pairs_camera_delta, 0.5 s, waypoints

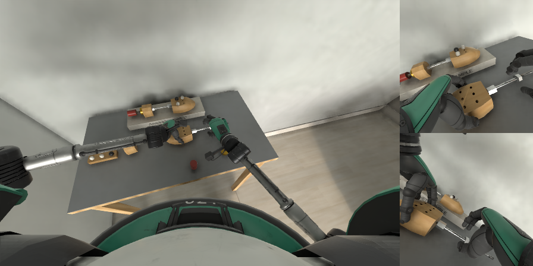R 38 -24 662, -29 1 96, -27 -96 -8, 34, tips 15 22 125, 24 71 125, 7 71 125, -10 41 66, -21 39 59. L -95 7 669, 36 43 83, 27 80 -54, 76, tips 16 -4 125, 24 -94 126, 6 -95 125, -10 -43 56, -22 -42 51. Base. Head 0 54. Camera 1391, 0 -55 -83

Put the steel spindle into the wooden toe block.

R: position x=+50 y=+24 z=-45 rotation rx=-14.7 ry=+14.5 rz=-3.8 thumb thumb_x=+0 thumb_y=+0 thumb_z=+0 index index_x=+0 index_y=+0 index_z=+0 middle middle_x=+0 middle_y=+0 middle_z=+0 ring ring_x=+0 ring_y=+0 ring_z=+0 little little_x=+0 little_y=+0 little_z=+1 | L: position x=+0 y=+1 z=+1 rotation rx=+0.0 ry=-0.1 rz=+0.0 grip=-14 thumb thumb_x=+1 thumb_y=-45 thumb_z=-9 index index_x=-2 index_y=+24 index_z=-1 middle middle_x=+0 middle_y=+24 middle_z=-2 ring ring_x=+0 ring_y=+1 ring_z=+0 little little_x=+1 little_y=+0 little_z=+0
